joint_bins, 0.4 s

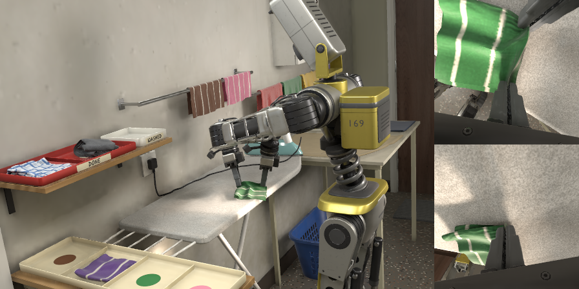R joints 73 19 -90 73 91 -86 -149, 450 -59 909, -25 8 -96, 36 -92 -17, 2. L joints 75 -3 -102 93 61 -84 125, 359 -90 908, 24 3 -97, 40 -92 7, 2. Torso joints 489. Base. Camera -519 1482 1513, 55 -80 -24, -84 -54 -10

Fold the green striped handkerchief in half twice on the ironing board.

129 130 130 128 130 127 126 0 130 124 130 125 133 123 126 0 128 128 128 128
